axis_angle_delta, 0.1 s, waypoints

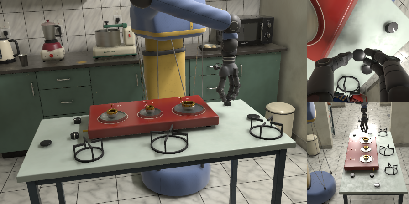R 731 -57 101, 1 0 -100, -30 95 0, 31, tips 0 -27 176, 15 27 178, -15 27 178. Base. Camera 1953 -950 632, -87 35 -34, 39 92 -5

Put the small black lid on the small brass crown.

position: -0.1 0.1 2.4; rotation: 0.25 -0.96 0.11 0.1; gripper: 1.6; thumb: 0.0 0.7 -0.2; index: 0.0 -0.7 -0.2; middle: 0.0 -0.6 -0.2
base: 0.0 0.0 0.0
